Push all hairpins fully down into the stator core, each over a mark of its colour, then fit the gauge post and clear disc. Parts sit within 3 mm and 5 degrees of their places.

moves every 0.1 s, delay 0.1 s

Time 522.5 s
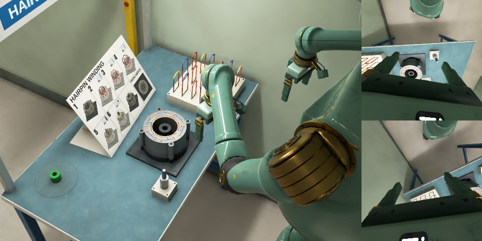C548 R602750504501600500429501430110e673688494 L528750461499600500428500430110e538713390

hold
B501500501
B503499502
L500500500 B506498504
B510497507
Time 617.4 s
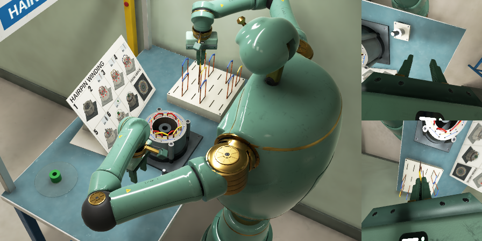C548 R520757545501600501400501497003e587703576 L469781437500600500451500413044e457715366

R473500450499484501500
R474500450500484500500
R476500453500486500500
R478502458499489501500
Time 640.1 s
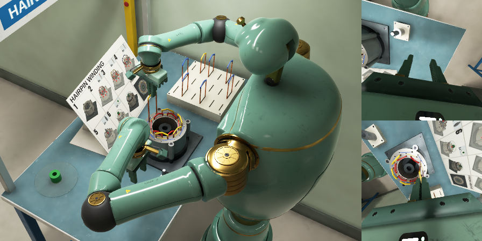C548 R477772518500600500422500563003e538724556 L469781437500600500451500413044e457715366

R500527500e503510499
R500534500e503514497
R500537500e503520495
R501535500
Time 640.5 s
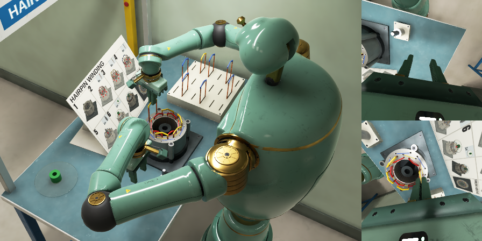C548 R478783518500600500422500563003e539729555 L469781437500600500451500413044e457715366

R501530499
R500521499
R500514499500500500516
R501507500
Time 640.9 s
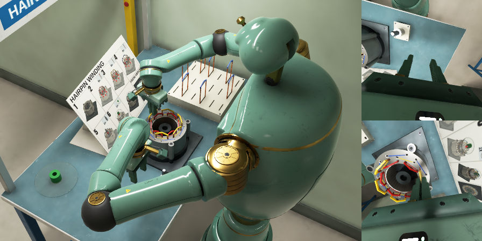C548 R477797518500600500422500563003e540737553 L469781437500600500451500413044e457715366

hold
hold
hold
hold
R501488500
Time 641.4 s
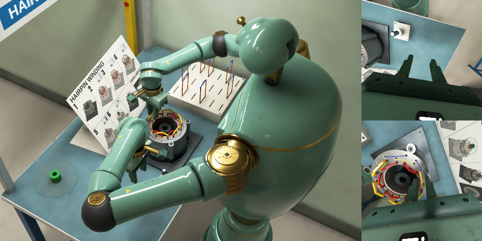C548 R478798518500600500422500563019e541737552 L469781437500600500451500413044e457715366

R503478504
R510479518500499500500
R519486533
R525493541500498500500
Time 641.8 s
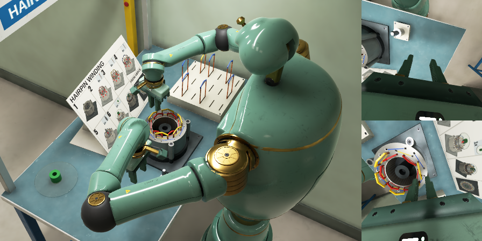C548 R480791524500600500422500562019e543733556 L469781437500600500451500413044e457715366

R526497544500497500500
R526499545499497499500
R525500544500497499500
R525500544500497500500
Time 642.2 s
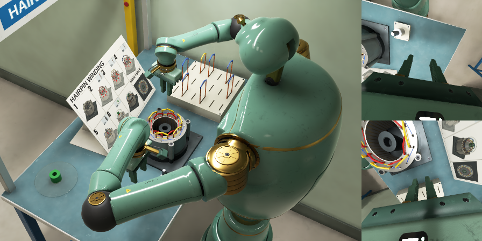C548 R492790543500600500420500559019e557730566 L469781437500600500451500413044e457715366

R527500545500498500500
R527500546500498499500
R526500545500497499500
R526500544500497500500
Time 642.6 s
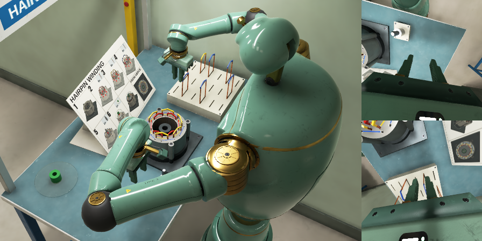C548 R503790563500600500417500556019e572726572 L469781437500600500451500413044e457715366

R526500544500497500500
R526499544500497500500
R526499544
R525500544501498500500
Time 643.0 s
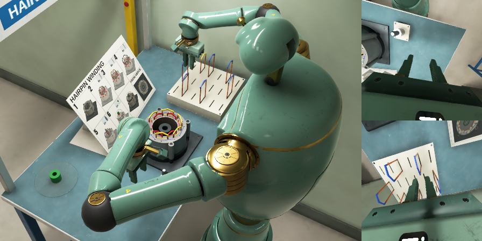C548 R514790583500600499415500552019e583723575 L469781437500600500451500413044e457715366

R525500545501497500500
R526499545
R525500542500498500500
R519503532
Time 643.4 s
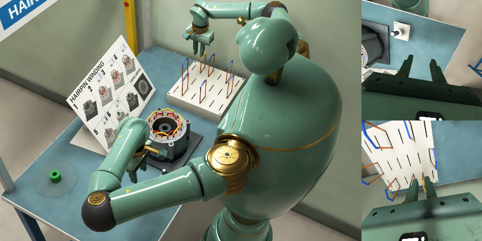C548 R525790603500600500413500549019e590721576 L469781437500600500451500413044e457715366

R512505520
R506504510
hold
hold
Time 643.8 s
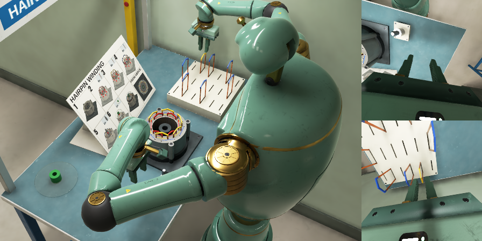C548 R529792611500600500413500548019e590721576 L469781437500600500451500413044e457715366

hold
R502507499
R503514499
R502516500
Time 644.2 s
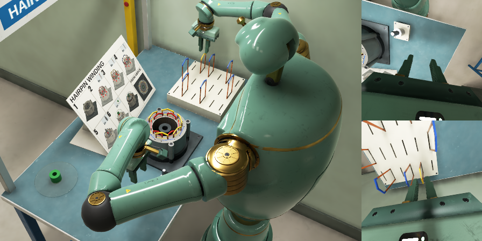C548 R530794610500600500413500549019e591721575 L469781437500600500451500413044e457715366

R500515500
R499510499
R500504499
hold
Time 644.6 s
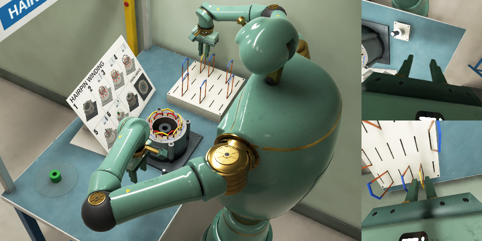C548 R530799610500600500413500549019e589724575 L469781437500600500451500413044e457715366

hold
R500500500500500500482
hold
hold
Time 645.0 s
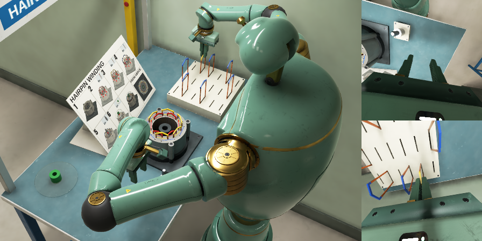C548 R530799611500600500413500549003e589724575 L469781437500600500451500413044e457715366

hold
R501498500
R501488500
R501476500
R501463499
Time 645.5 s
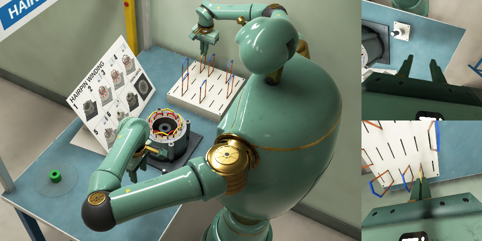C548 R530796611500600500413500549003e590723575 L469781437500600500451500413044e457715366

R500452499
R500448499500499499500
R500446499500497499500
R497448495500494500500
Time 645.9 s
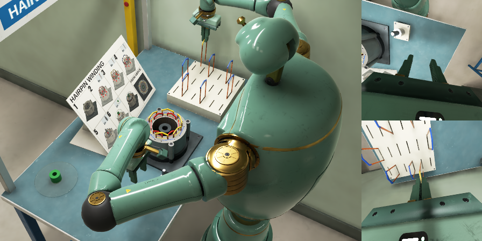C548 R530775610500600500412500547003e593716576 L469781437500600500451500413044e457715366

R493451487500492500500
R487466472499490499500
R480484459499489499500
R475494453500489500500
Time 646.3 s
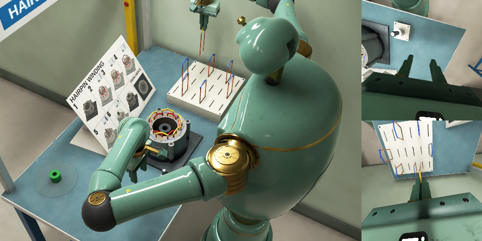C548 R526758602500600500407500536003e593709576 L470781437500600500451500413044e457715366

R474498451500489500500
R475500451499489500500
R475500450499489500500
R476500451499490500500
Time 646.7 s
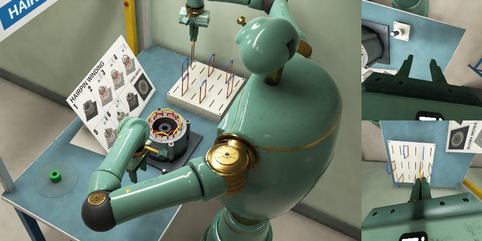C548 R515757581500600500402500520003e588709576 L469781437500600500451500413044e457715366

R476500452500490500500
R475500452500489500500
R475499451499489500500e466505494
R476499452499489500500
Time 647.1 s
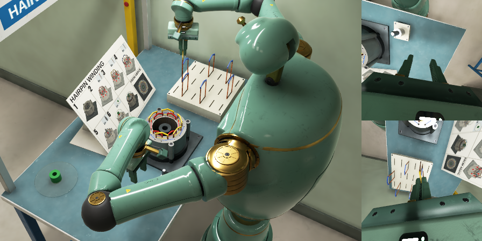C548 R504757560500600501400500504003e576709575 L469781437500600500451500413044e457715366

R476500451500489501500
R476499452500490501500
R476499451499489500500
R476500452499489500500
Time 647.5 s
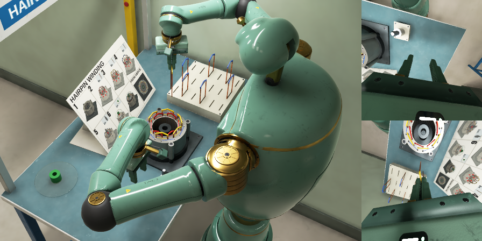C548 R494757538500600500401500488003e560711571 L469781437500600500451500413044e457715366

R475500452500490500500
R475499451500490501500e460502474
R476499452500490501500e463503472
R478500456500491500500
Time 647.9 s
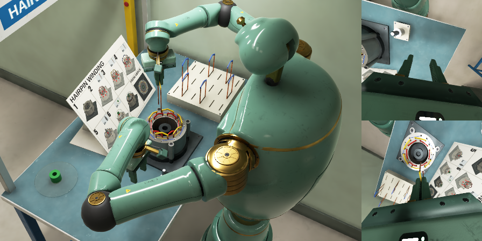C548 R483757517501600500404501472003e542710561 L469781437500600500451500413044e457715366

R481501463500494501500
R487511474499497501500
R493521486
R498524495
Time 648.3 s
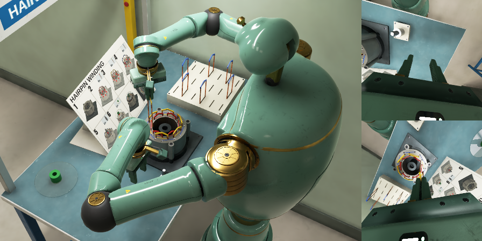C548 R476761502501600500406501465003e530711549 L469781437500600500451500413044e457715366

R500522499
R501513500
hold
hold
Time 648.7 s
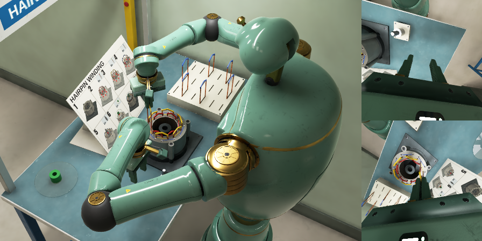C548 R475768502500600500406500465003e530717548 L469781437500600500451500413044e457715366

hold
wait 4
R500500504500499500500
R499501506
R499502504
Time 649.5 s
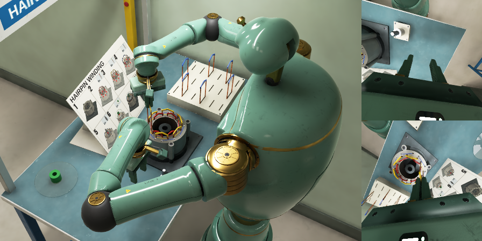C548 R475768503500600500407500464003e530717549 L469781437500600500451500413044e457715366

R500502501
R500503500
R500505500
R501508500
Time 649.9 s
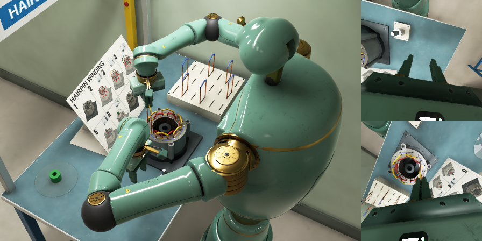C548 R475770503500600500407500464003e530717549 L469781437500600500451500413044e457715366

R501512500e501511499
R500519500e501516498
R500527500
R500534500
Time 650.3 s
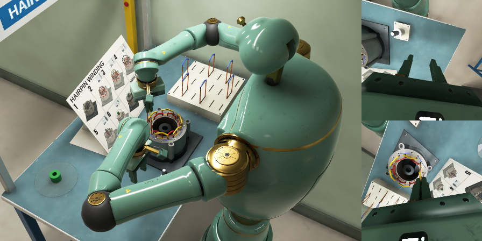C548 R475777503500600500407500464003e531722548 L469781437500600500451500413044e457715366

R500538500
R500535500
R501530500
R501522500
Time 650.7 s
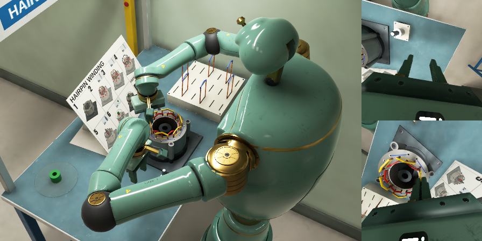C548 R475793503501600500407500464003e532730547 L469781437500600500451500413044e457715366

R500514500500499501516
R500506500
R501502500500500500500
R501500500
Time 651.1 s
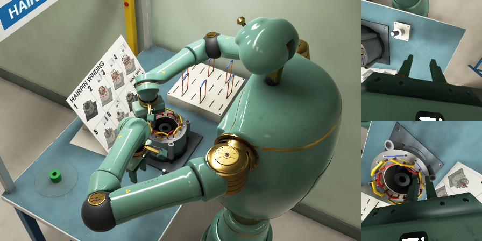C548 R475798503500600500407500463019e533734546 L469781437500600500451500413044e457715366

hold
hold
R501488500
R503478503500501500500e501491506
R513479514500506500500e512493516
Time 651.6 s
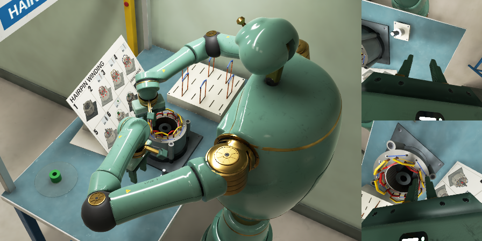C548 R475795504500600500407500464019e532733546 L469781437500600500451500413044e457715366

R524486526500511500500e524496526
R531493535500515500500e533498530
R534498537500517500500e537501529
R534500537500517500500e539502526
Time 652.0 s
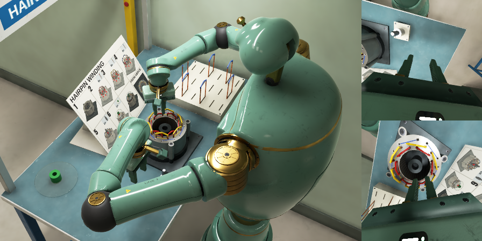C548 R486790516499600500402499481019e542731556 L469780437500600500451500413044e457715366

R534500537500517499500
R534500537500518499500
R534500537500518499500
R534500537500517500500
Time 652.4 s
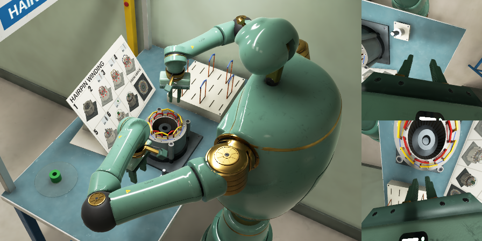C548 R500790532500600500400500507019e560731567 L469781437500600500451500413044e457715366

R534500537500517500500
R534500536500517499500
R533500536500517499500
R532500536500516500500
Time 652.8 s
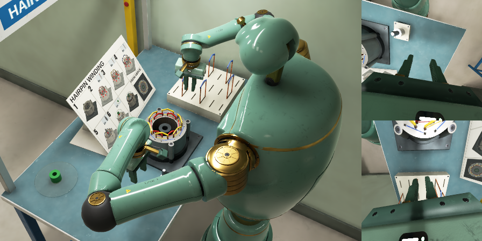C548 R515790548500600500406500533019e580729573 L469781437500600500451500413044e457715366

R531500535500514500500
R526499528500508500500
R518499518500503499500
R509499509
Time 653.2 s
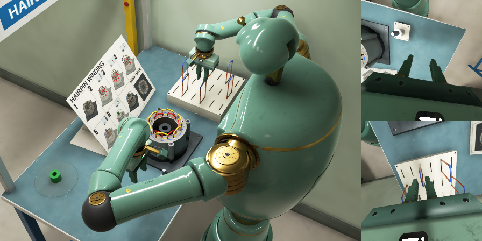C548 R527789562499600500412500548019e596724575 L470781437500600500451500413044e457715366

R502500503
hold
hold
R500506500
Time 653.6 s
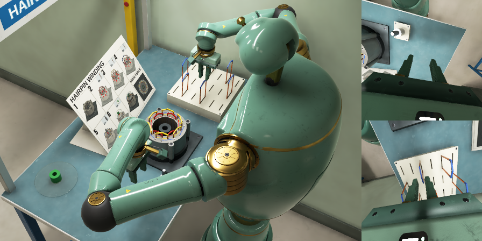C548 R528790563500600500413500549019e598723575 L469781437500600500451500413044e457715366

R500513499
R500515499
R501514500
R501510500
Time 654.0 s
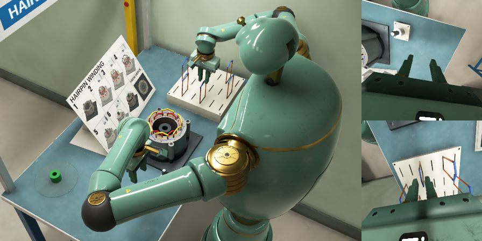C548 R528795563500600500413501548019e597725574 L469781437500600500451500413044e457715366

hold
R500501500
R500500500501500501482
hold
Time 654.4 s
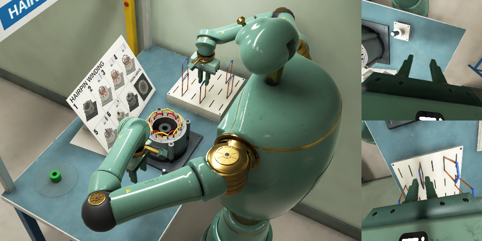C548 R528797563500600500413500549016e597726574 L469781437500600500451500413044e457715366

R500499500500500500500
hold
R500498500
R500489500
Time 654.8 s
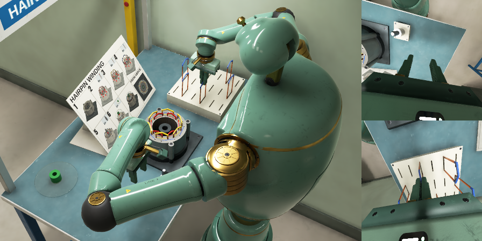C548 R528797563500600500413500549003e597726574 L469781437500600500451500413044e457715366

R501477500
R501464499
R500455499
R500450499500501499500
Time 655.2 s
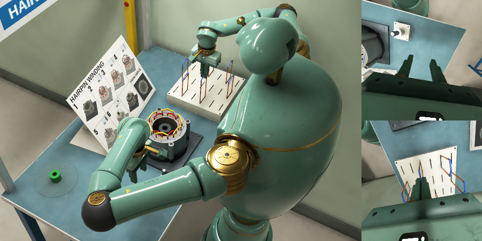C548 R528785563499600500413499549003e599723575 L469781437500600500451500413044e457715366

R500448499500504499500
R499449496500509500500
R496452491499512500500
R488464477499514500500
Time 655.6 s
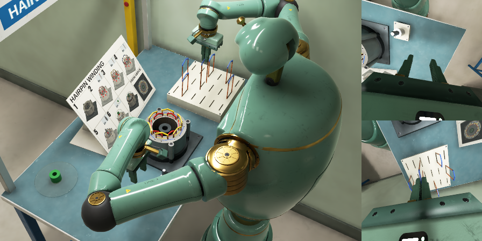C548 R528763562499600501418499557003e599716576 L469781437500600500451500413044e457715366

R480479463500515499500
R476490455500514499500
R476497453500514500500
R476499453500515501500e453513493
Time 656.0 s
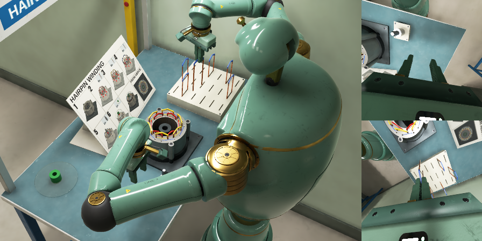C548 R519755546500600500432500573003e585715576 L469781437500600500451500413044e457715366

R477500454500514501500e452512489
R476500453499514500500e453504487
R476499454500514500500e453498484
R476499454500514501500e455499481
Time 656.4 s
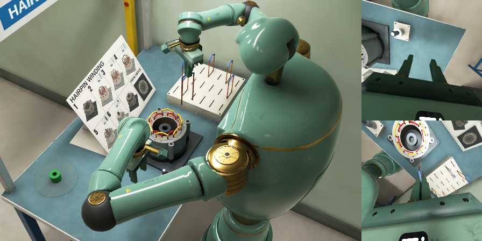C548 R509755526501600500449500586003e564718572 L469781437500600500451500413044e457715366

R476499453500514501500e455497477
R476500453499514501500e456497473
R477500454499514501500e459500470
R479500458500512501500e465497472
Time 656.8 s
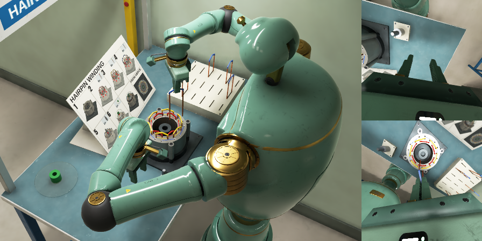C548 R498755505500600501469500595003e544717561 L469781437500600500451500413044e457715366

R481502464500509501500e471496474
R487511476499505501500
R494521489499502500500
R498524497
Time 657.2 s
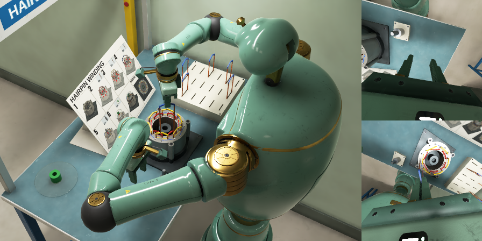C548 R491758492500600500480500598003e531717550 L469781437500600500451500413044e457715366

R500521500
R500513500
hold
hold
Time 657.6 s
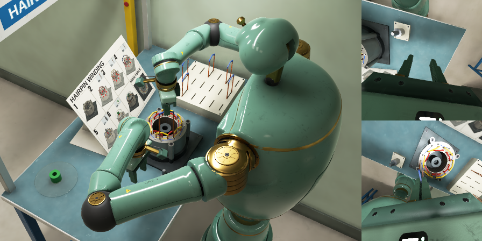C548 R491766491500600500480500598003e532723549 L469781437500600500451500413044e457715366

hold
R503500502500501500500
R505501503
R504501502
R502501500
